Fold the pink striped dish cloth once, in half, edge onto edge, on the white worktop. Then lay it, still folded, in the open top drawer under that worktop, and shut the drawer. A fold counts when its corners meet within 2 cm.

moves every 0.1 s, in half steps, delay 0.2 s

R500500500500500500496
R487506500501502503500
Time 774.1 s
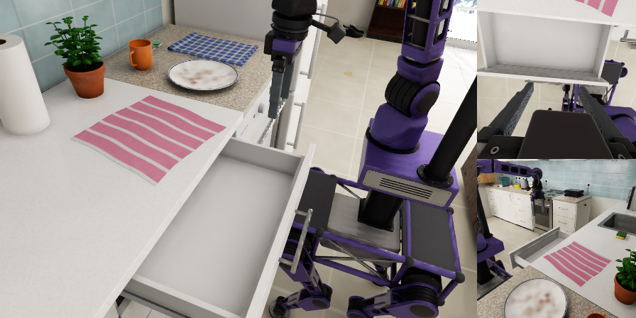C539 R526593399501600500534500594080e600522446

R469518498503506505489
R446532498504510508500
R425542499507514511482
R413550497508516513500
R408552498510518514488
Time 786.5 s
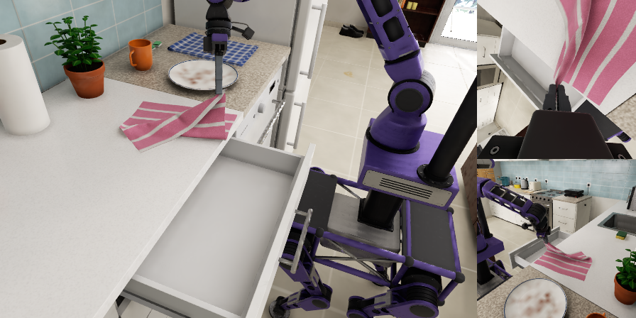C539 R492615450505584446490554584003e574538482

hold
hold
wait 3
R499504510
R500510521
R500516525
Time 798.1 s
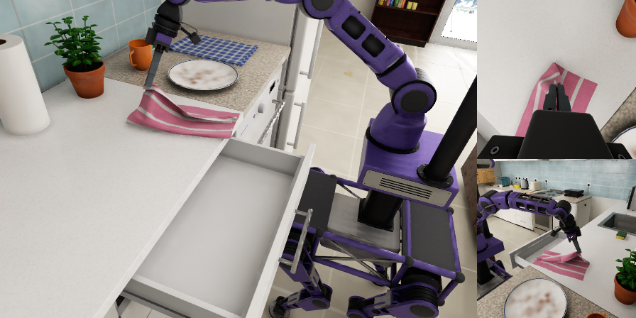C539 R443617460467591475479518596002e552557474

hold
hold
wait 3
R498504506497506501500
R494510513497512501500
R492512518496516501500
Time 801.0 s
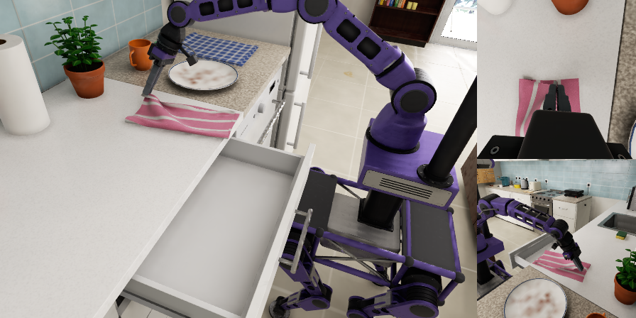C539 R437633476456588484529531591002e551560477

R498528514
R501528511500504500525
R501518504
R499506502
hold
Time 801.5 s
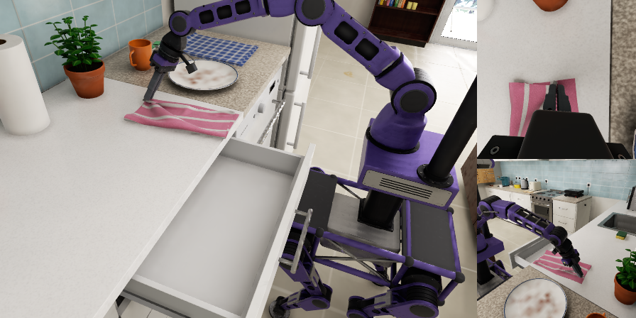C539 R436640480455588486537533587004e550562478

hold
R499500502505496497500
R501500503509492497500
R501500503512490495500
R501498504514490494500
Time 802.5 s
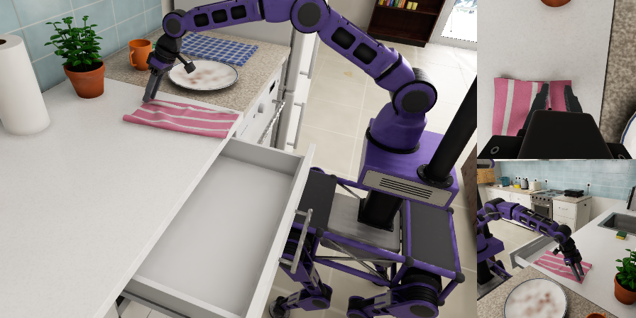C539 R436641481461592495529517594027e547565474

R501502509509492497500
R501504509508494496500
R503502511508494496500
R501502511509494497500
R500502513509494499500
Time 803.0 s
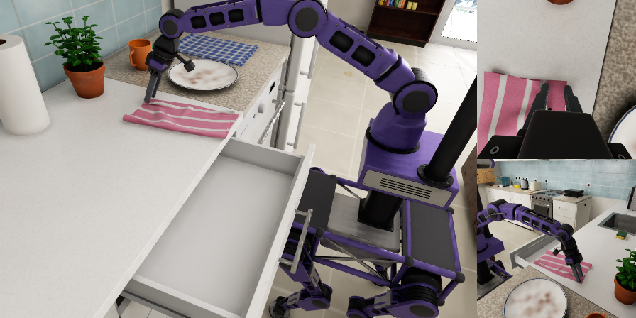C539 R437641483465594502522506597027e546567472

R500504513
R501502515503500499500
R506488508
R509470497500500500500
R513462494
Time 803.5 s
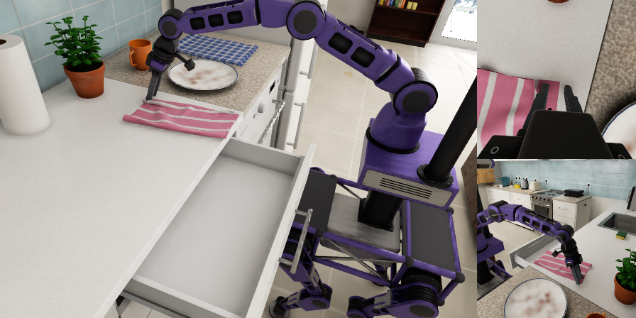C539 R437642487466594506518500598027e545569472

R513466494
R508478496
hold
hold
hold
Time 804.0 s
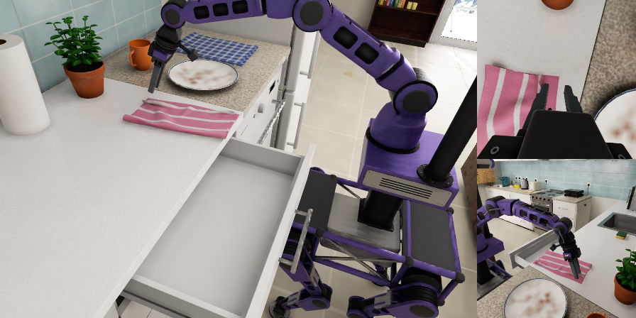C539 R440634486466594506518500598027e548563471

R493500481499500502495
R486498460501502504485
R480498437502504507500
R474496424501504509494
R472496417503504509500
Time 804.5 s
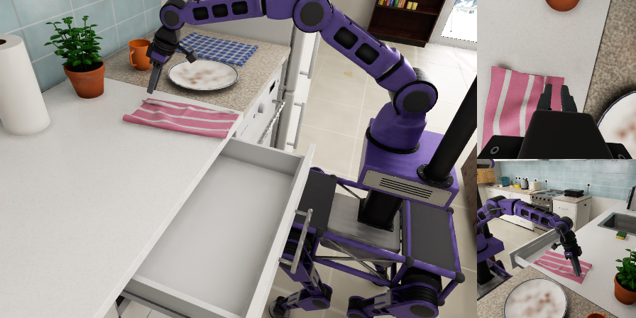C539 R438634481465593506519500598012e548563469

R472498417503504509495
R475502421502502507500
R478506432
R482512444499500502500
R488516458
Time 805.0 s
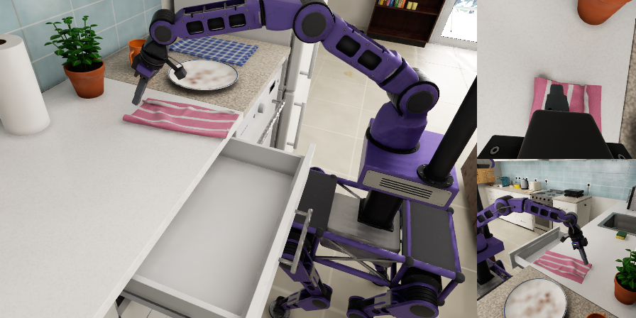C539 R431633460458590510522500598000e545565457

R493520481
R499522502
R502520513
R504516514
R503516509
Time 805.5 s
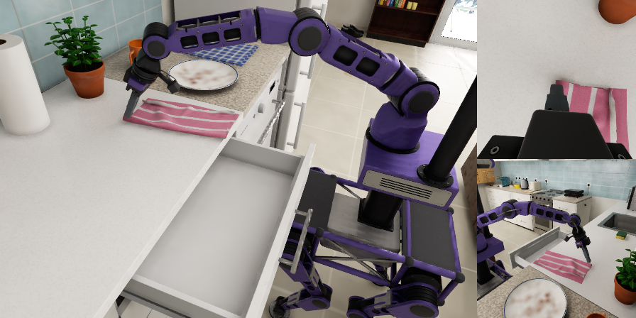C539 R429638451458590510522500598000e543570452

R500514506
R499510502
R501502503
R501482503
R503468509
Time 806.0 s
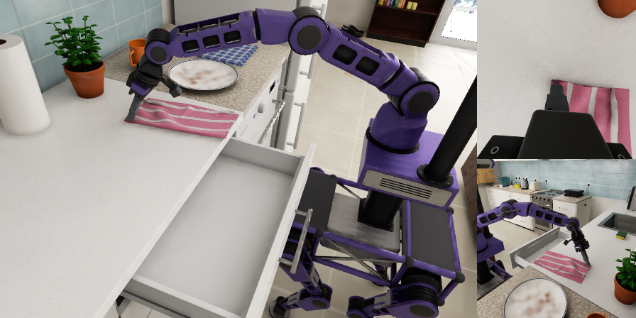C539 R429642454457590509522500598000e543570453

R509468530
R513476550
R514482555
R514490547
R508494528
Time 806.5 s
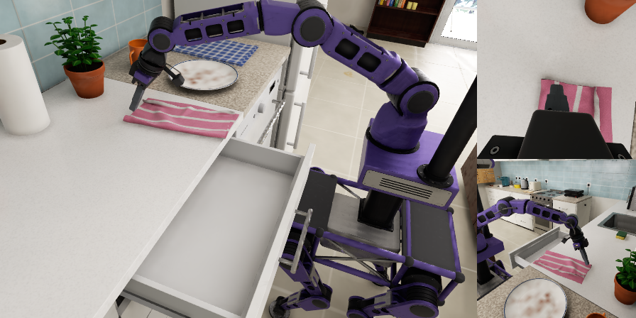C539 R431636460457590510522500597000e545566457

hold
hold
hold
R505500512499500496510
R509500526500498494521
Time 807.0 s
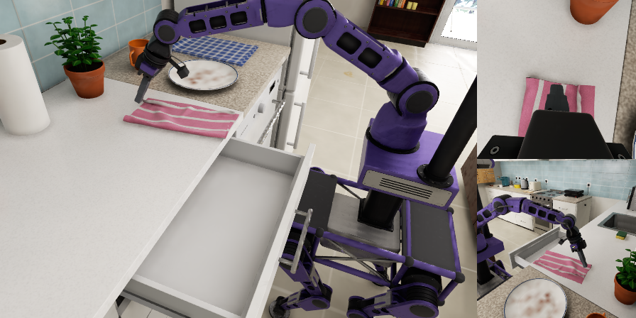C539 R432634466457590509522500598000e547563460

R511498539499496491500
R514500540497496489509
R513506538497496489500
R510512528499496491500
R507518519
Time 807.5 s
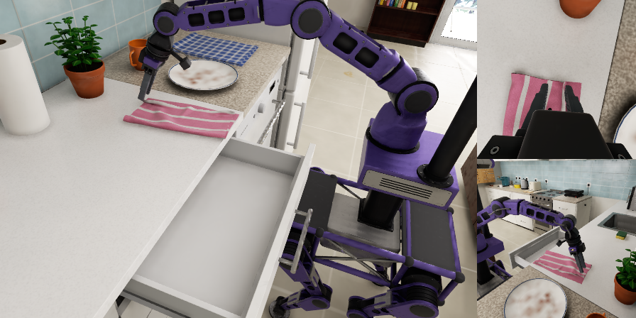C539 R435634475464593507520500598029e546565465

R504526508
R501526503
R499524504
R499514502
hold
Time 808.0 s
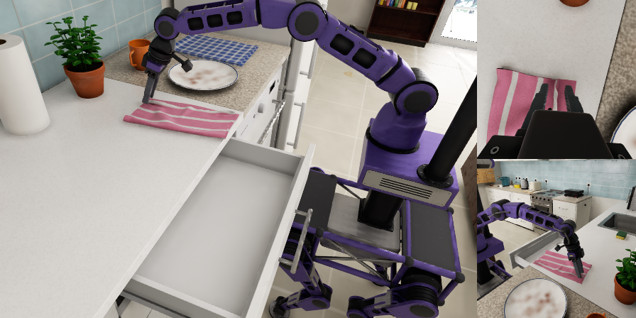C539 R436640478467594506518500598029e545567467

hold
R500500500500500500471
hold
hold
hold
hold
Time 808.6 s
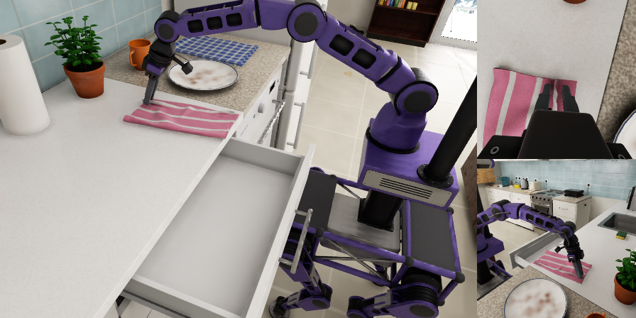C539 R436641478467594506518500598013e544568468

hold
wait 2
R503494499493500502500
R503486497486500504500
R504480495482500505500
R505482491480500504500
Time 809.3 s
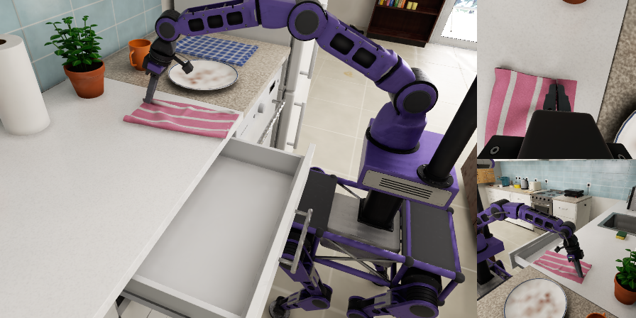C539 R437640478466594503518503598002e545567468

R506478494477500505500
R506478494477500505500
R506478494477498505500
R505478491477498505500
R504478493475500505500
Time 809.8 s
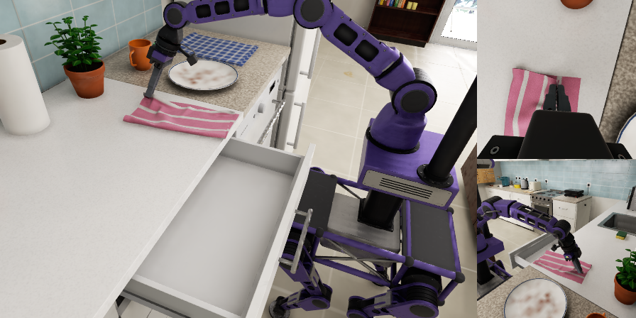C539 R438634476461591485518523596002e549563476

R505480491475500505500
R506480494477500505500
R507480492479500506500
R505482491479500506500
R502482492479500506500
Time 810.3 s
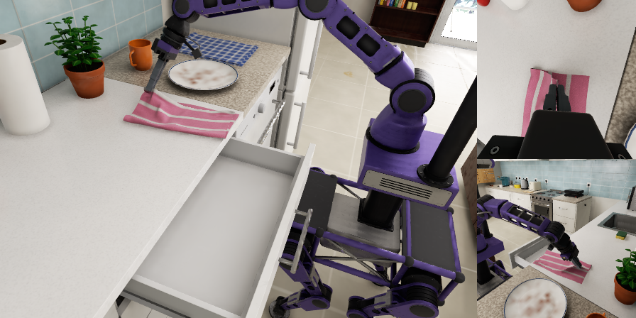C539 R439628474457584466516544588002e553560484

R504482493480500504500
R504484493480498504500
R503484490480498504500
R503484490480500504500
R505482491480500504500
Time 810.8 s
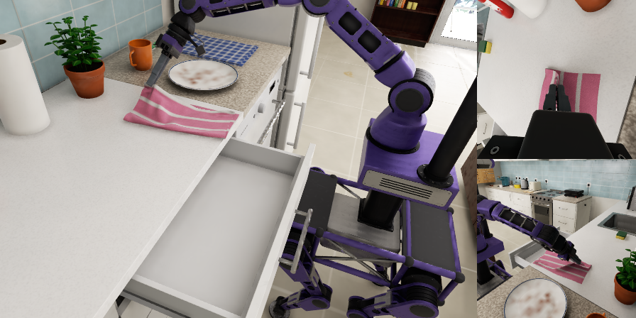C539 R440623472454574451513560579002e556560491

R504482493479500506500
R505484491479500506500
R505484491480500504500
R505484491480500504500
R504482493480498504500
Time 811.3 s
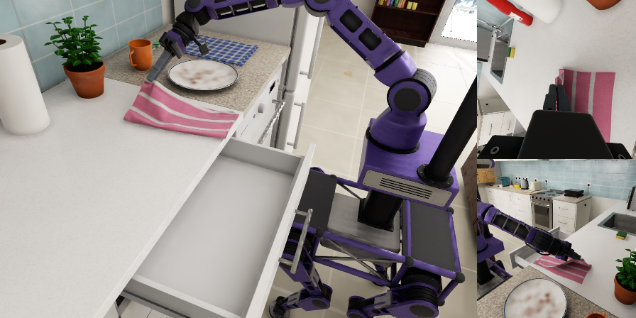C539 R442619470450561439511575566002e559561497

R504484493482498505500
R502488492486500504500
R501492496491500501500
hold
hold
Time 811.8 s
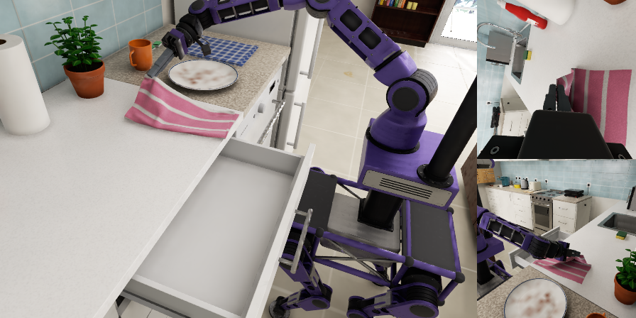C539 R443614468449549430508584553002e561563503

hold
hold
R502494507497500501500
R506490514495500503500
R505504523
R504522528502500501500
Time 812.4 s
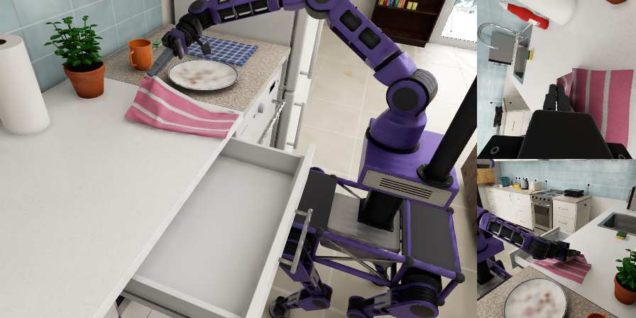C539 R443614468449548429507585552002e561563504

R498534531509500499500
R494540532514502496500
R489546528516502497500
R490548526516500497500
R488548524516500495500
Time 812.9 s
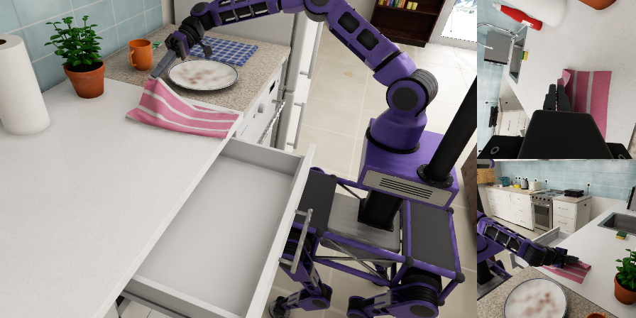C539 R443620476449551431508583556002e560566505

R488548519516500495500
R486544517516500497500
R485544514516502497500
R488540513516502497500
R491532510513500498500
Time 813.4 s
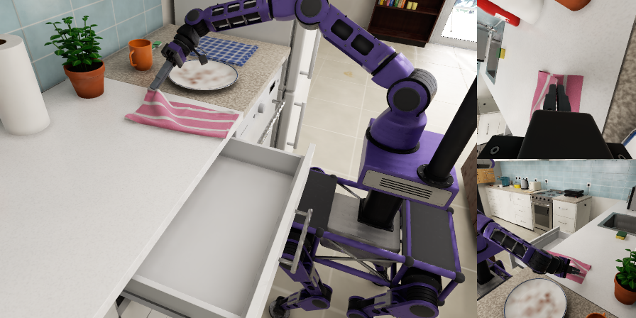C539 R440633482451563439511573567002e555572502

R493518508
R497506501
hold
hold
hold
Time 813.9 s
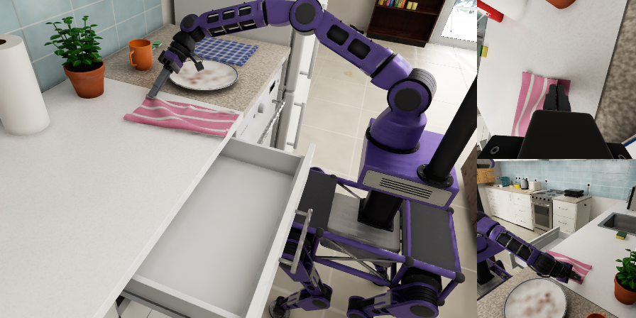C539 R437640484452569445512567573002e552575500

R499496496500500500519
R499490491
R505482497
R512480510503500499500
R512484514507500498500
R508488509511500497500
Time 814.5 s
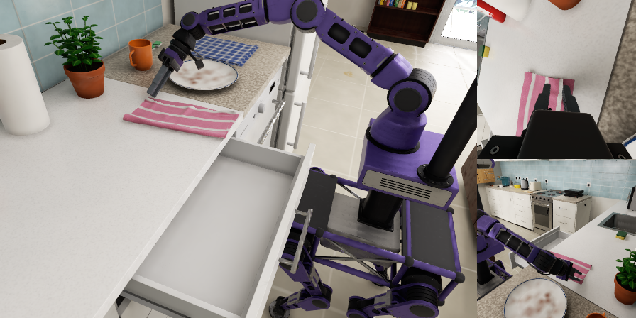C539 R438637483452569446512567573021e553574500

R504490506516500497500
R503494505518500495500
R502494507521500494500
R504494508521500494500
R503492505521500494500
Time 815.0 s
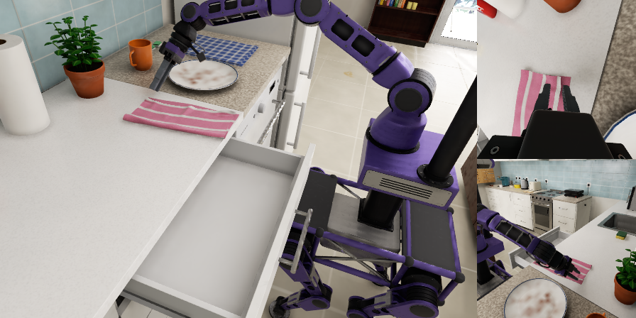C539 R440634486454577455514556582021e554568496

R503494505521500494500
R503494505518500495500
R503494505514500496500
hold
R499500502
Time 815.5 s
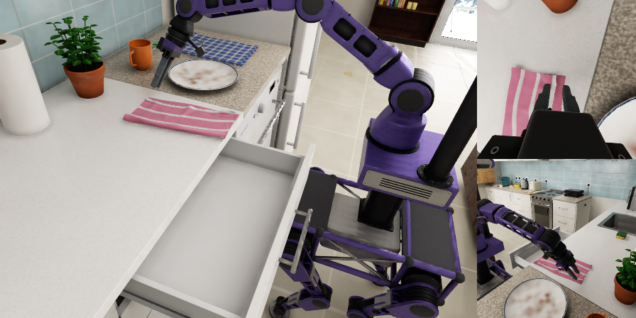C539 R441632487458586470516539590021e553564489

R499500502502500501500
hold
R501500498500500500500
R504500499
R518498495503500497500
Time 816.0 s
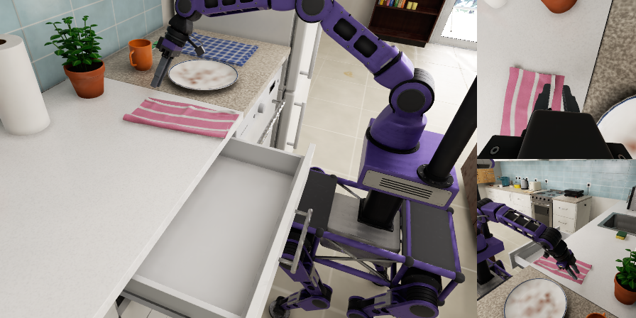C539 R441632488459587472516537591021e552563488

R537496491506500494503
R562494484509498490500
R582494480511498485500
R591496477514498483500
R592500475514498483500
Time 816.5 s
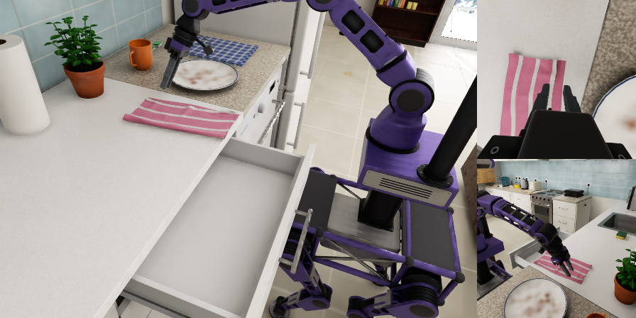C539 R451631485464590477518531593024e557555486

R595502474514498483500
R595506474514498481500
R593508473514498481503
R591508472514496481500
R591508472514496483500
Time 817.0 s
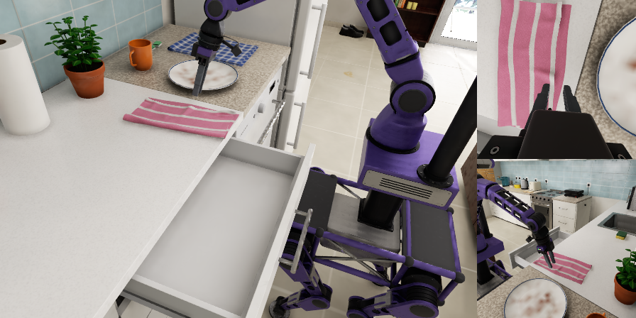C539 R477632478478597489520516597024e571538476

R586508475514498483500
R569506480511498487500
R547504486507500490500
R525502493
hold
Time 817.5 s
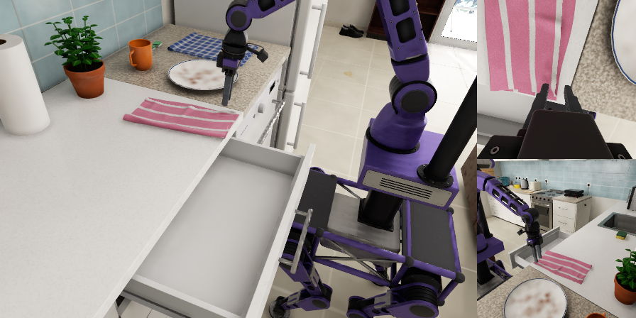C539 R498634472491600500518502598027e582530467

hold
hold
R499506497496498501500
R499512497491498501497
R499516497487500502500
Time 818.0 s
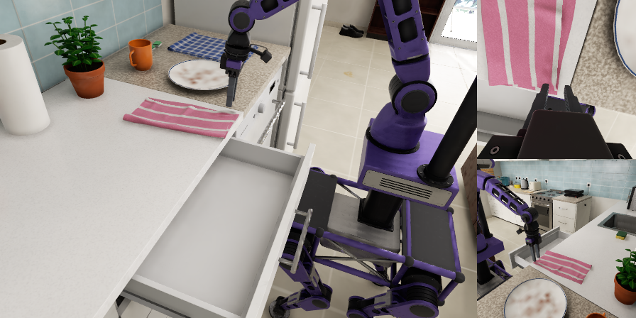C539 R500634471493600500519501598027e583529466

R497516497486500504500
R497516497488498505500
R499518497491500503500
R499520497
R501522498498500499500
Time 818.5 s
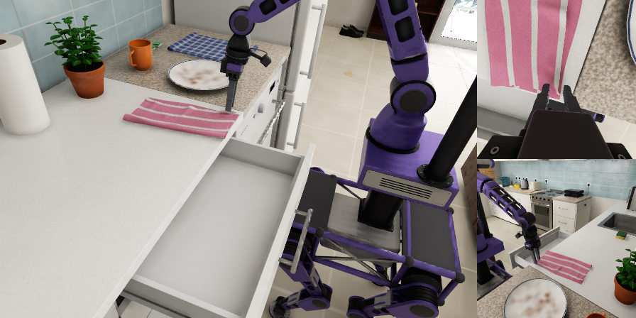C539 R500638470490599489517512598024e582530470

R499514497
hold
R500500500
R500500500500500500476
hold
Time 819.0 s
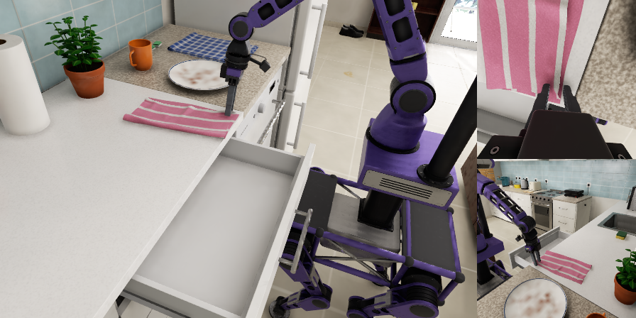C539 R500642470490599488518514597024e580531471

R500500500
hold
hold
hold
R500498500496500501500
R502496501493500502500
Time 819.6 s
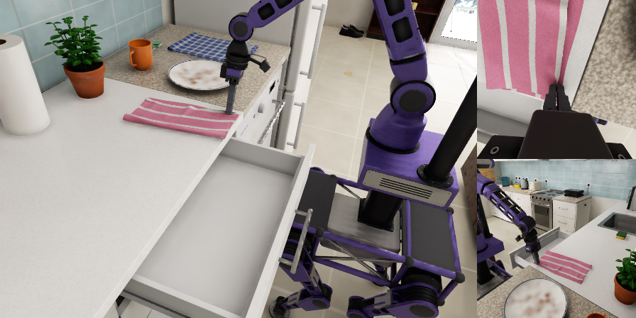C539 R500642470490599488518514597002e580531471

R502496501491500503500
R502494501488500505500
R502494501488500505500
R503494499489500503500
R503496499489498503500
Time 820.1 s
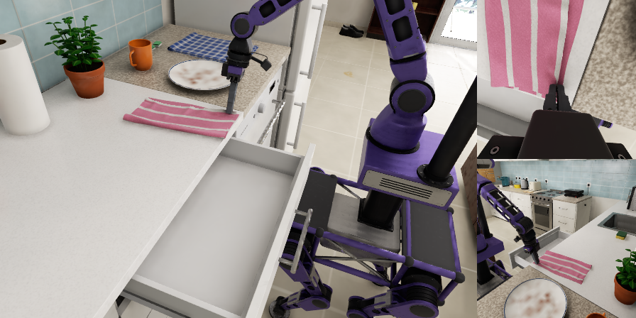C539 R500641470488597481518521596002e581531474

R502498501487500502500e505504525
R502498501487500502500
R502498501489500503500
R503498497491500503500
R504500499491500503500
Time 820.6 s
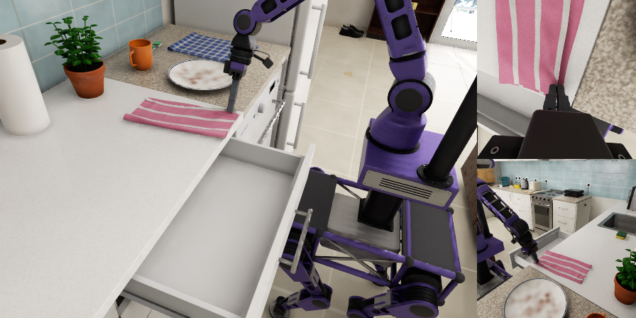C539 R500640470486594470517532593002e583531479

R504500501491500501500
R502500501491500501500
R503500499491500503500
R504500499491500503500
R503500499491500501500
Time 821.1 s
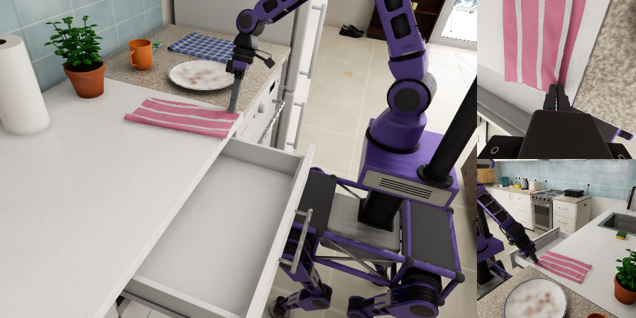C539 R501640470483591462516540590002e584532482

R503502499491500501500
R504502499491500501500
R504500499491500501500
R503500499491500503500
R504500501491500503500
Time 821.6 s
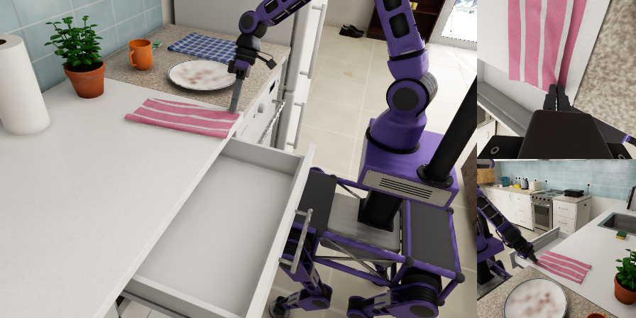C539 R502640470481587455515548586002e585533486

R504500499491500501500
R503500499491500501500
R503500499491500503500
R504500501491498503500
R503500499491500501500
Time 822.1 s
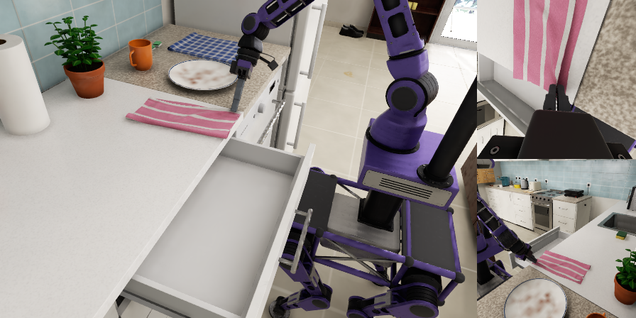C539 R503640470480583448514555582002e585534490

R503502499493500502500
R502502501496500501500
hold
hold
hold
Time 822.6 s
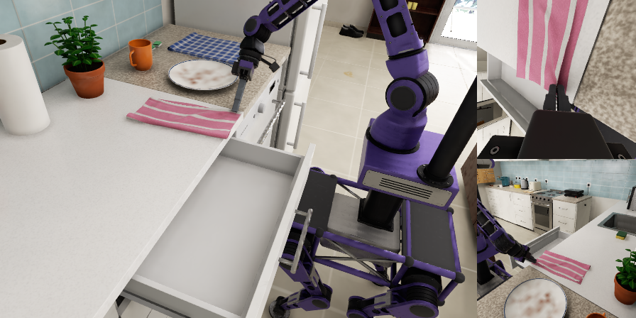C539 R504640470478578442513561578002e586535493

hold
R504502501
R506502500500500500519
R504498495
R501494490
R500498494
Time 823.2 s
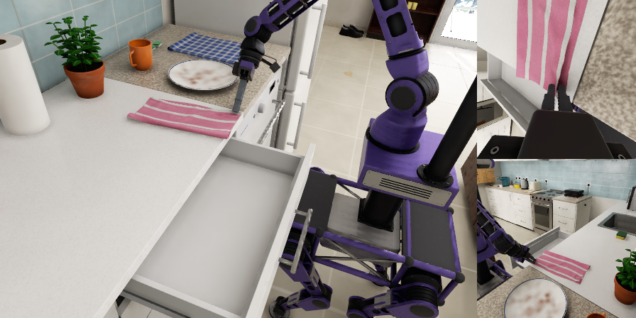C539 R504640469478578442513561578012e586535493

hold
hold
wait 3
R502490507
R504478514502498501503
R500478513506494502500
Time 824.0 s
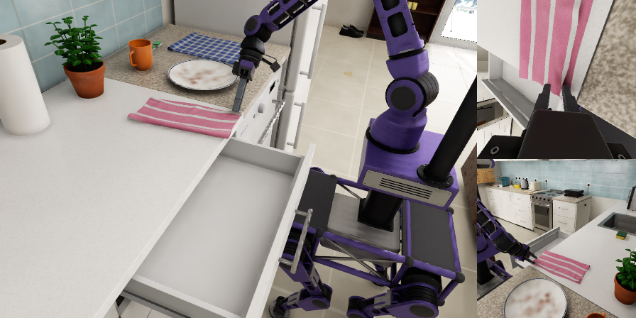C539 R504639468478578442513561578021e586534492

R496484505510488503507
R490488499515482505500
R487488496518478504504
R485488495520478504500
R483492493519478506506
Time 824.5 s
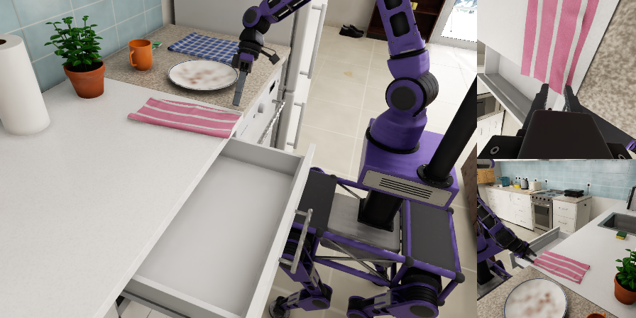C539 R504634470481582446505556583028e587533489

R483494488521476507500
R481498488522474505506
R480498483523474505500
R478500483523474507506
R477502480523474507500
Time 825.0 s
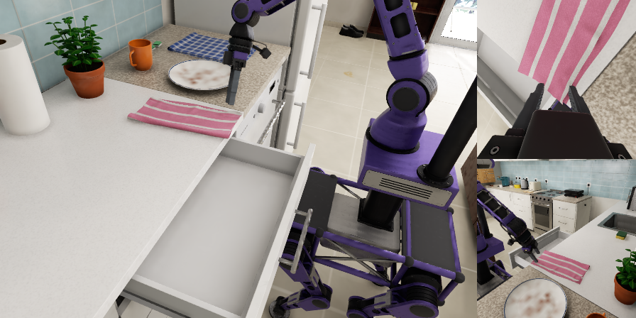C539 R499632468488590459482539591044e584532484

R476504482523474507506
R477502480523474505500
R476500482523474505506
R477502480521474507500
R478502483519476506500
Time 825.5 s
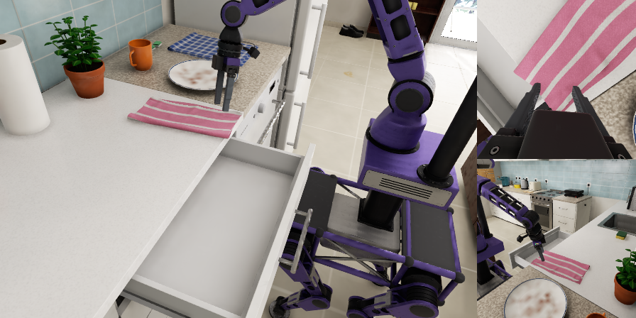C539 R493633463490597477457517589056e579533477

R483500486515482505500
R488500490511488504500
hold
R498500499502498501503
hold
